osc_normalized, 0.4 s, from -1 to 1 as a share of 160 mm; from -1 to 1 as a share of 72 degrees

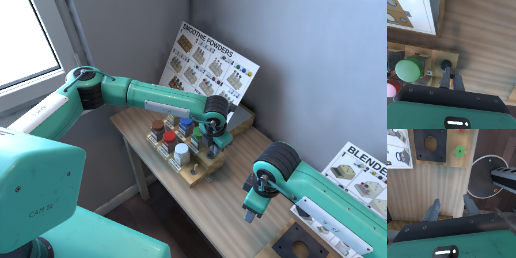R 384 -282 1001, 0 0 -100, -97 24 0, 59. L 586 -115 919, 11 -6 -99, -48 -87 0, 8. Base. Camera 64 -219 1624, 62 22 -75, 36 -93 2

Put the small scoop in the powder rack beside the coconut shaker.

[0.000, 0.000, 0.000, 0.000, 0.000, 0.000, -0.08, 0.009, 0.000, -0.042, 0.000, 0.000, 0.000, 0.89, 0.000, 0.000, 0.000]
